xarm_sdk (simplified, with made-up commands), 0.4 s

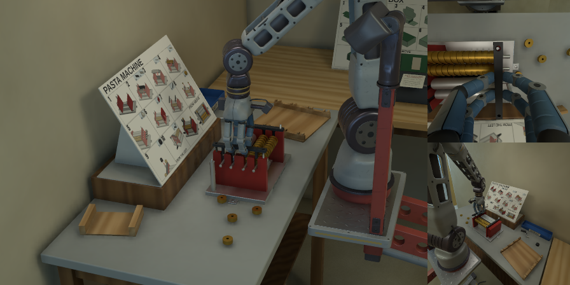R 620 129 137, 0 2 -100, 0 100 2, 9, tips 18 -12 146, 18 13 146, -18 12 145, -18 -12 145. Base. Camera 100 1615 976, 33 -82 -46, -94 -35 -5
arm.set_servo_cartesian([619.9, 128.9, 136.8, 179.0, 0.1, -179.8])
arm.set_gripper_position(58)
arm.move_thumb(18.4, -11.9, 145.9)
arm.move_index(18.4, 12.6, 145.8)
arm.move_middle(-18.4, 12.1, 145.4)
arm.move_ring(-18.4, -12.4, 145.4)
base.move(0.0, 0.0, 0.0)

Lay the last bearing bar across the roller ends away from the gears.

arm.set_servo_cartesian([619.7, 128.8, 125.5, 179.0, 0.1, -179.8])
arm.set_gripper_position(0)
arm.move_thumb(18.4, 0.4, 140.6)
arm.move_index(18.4, -5.6, 137.7)
arm.move_middle(-18.4, -4.3, 137.5)
arm.move_ring(-18.4, 4.0, 137.5)
base.move(-0.1, 0.0, 0.0)
